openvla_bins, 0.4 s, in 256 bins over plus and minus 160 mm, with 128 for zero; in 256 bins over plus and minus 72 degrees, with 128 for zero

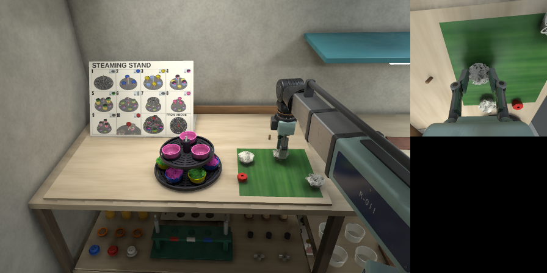R 266 48 1022, 3 84 54, -9 55 -83, 41. Base. Camera 1456, -3 -84 -55

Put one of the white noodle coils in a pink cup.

78 103 97 128 130 129 98 128 128 128
